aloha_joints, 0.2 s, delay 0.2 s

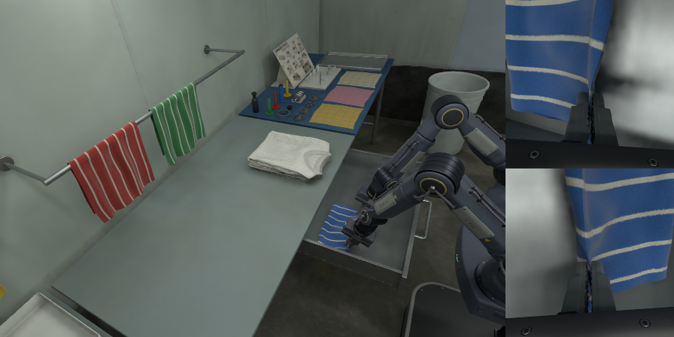R joints -23 56 -16 101 -37 11 -42, 533 -78 748, 33 7 -94, 94 0 33, 4. L joints -19 54 -14 102 -43 11 -40, 533 103 748, 33 -7 -94, -94 0 -33, 3. Torso joints 463. Base. Camera 391 915 1772, 44 -66 -61, -87 -48 -11
[-0.328, 0.944, -0.239, 1.782, -0.756, 0.197, -0.702, 0.03, -0.409, 0.978, -0.272, 1.759, -0.654, 0.199, -0.730, 0.03, 0.463, 0.000, 0.000, 0.000]

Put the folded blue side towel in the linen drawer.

[-0.456, 0.985, -0.395, 1.874, -0.758, 0.032, -0.616, 0.00, -0.518, 1.017, -0.397, 1.849, -0.652, 0.057, -0.656, 0.05, 0.463, 0.000, 0.000, 0.000]
